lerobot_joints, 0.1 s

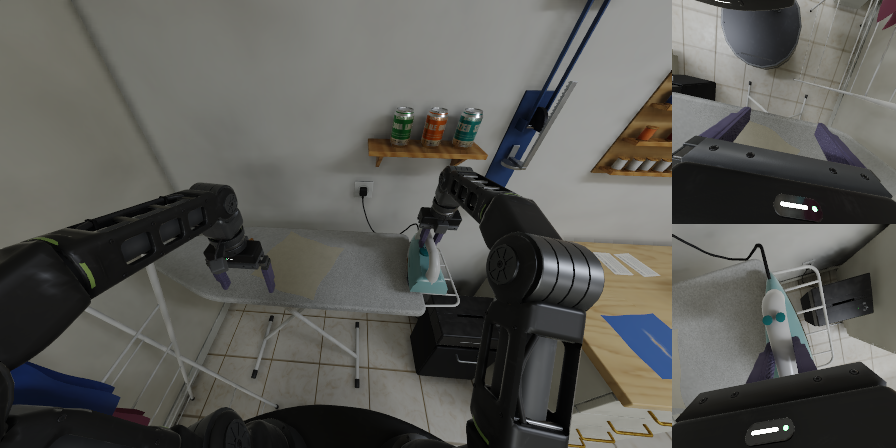R joints -14 35 -22 70 -7 70 -1, 622 -264 1013, 10 0 -100, -3 -100 0, 29. L joints 26 -10 27 116 -16 73 6, 383 260 1062, 0 0 -100, 0 100 0, 110. Torso joints 542. Camera 58 6 1560, 76 6 -65, 8 -100 0
{"right_j1.pos": -14.1, "right_j2.pos": 34.9, "right_j3.pos": -22.2, "right_j4.pos": 69.7, "right_j5.pos": -7.4, "right_j6.pos": 70.4, "right_j7.pos": -0.9, "right_grip.pos": 27, "left_j1.pos": 26.3, "left_j2.pos": -9.6, "left_j3.pos": 27.3, "left_j4.pos": 116.2, "left_j5.pos": -16.3, "left_j6.pos": 73.2, "left_j7.pos": 5.6, "left_grip.pos": 100, "t1.pos": 542.2}

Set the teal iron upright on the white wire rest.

{"right_j1.pos": -9.8, "right_j2.pos": 34.0, "right_j3.pos": -22.5, "right_j4.pos": 68.5, "right_j5.pos": -7.3, "right_j6.pos": 70.4, "right_j7.pos": -6.1, "right_grip.pos": 1, "left_j1.pos": 26.3, "left_j2.pos": -9.6, "left_j3.pos": 27.3, "left_j4.pos": 116.3, "left_j5.pos": -16.3, "left_j6.pos": 73.1, "left_j7.pos": 5.6, "left_grip.pos": 100, "t1.pos": 542.6}
